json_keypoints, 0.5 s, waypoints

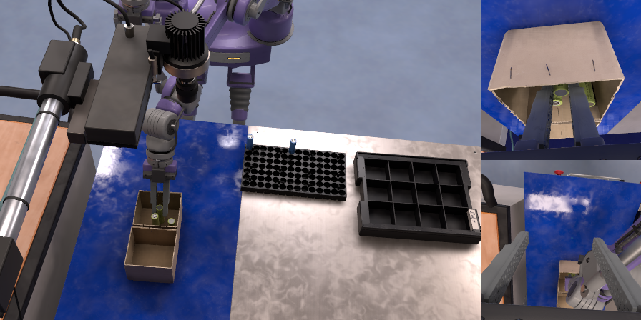R 429 -149 344, 0 0 -100, 0 100 0, 80. L 720 -71 56, 50 2 -86, -4 100 0, 17. Camera 1546 142 1368, -61 -1 -79, -8 100 5
{"right": {"points": [428.6, -148.9, 463.8, 428.6, -198.9, 343.8, 428.7, -98.9, 343.8]}, "left": {"points": [659.8, -73.6, 160.3, 719.1, -52.3, 56.6, 720.7, -89.0, 56.4]}}

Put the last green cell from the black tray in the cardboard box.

{"left": {"points": [659.8, -73.6, 160.4, 718.8, -46.8, 56.6, 720.8, -94.6, 56.4]}}
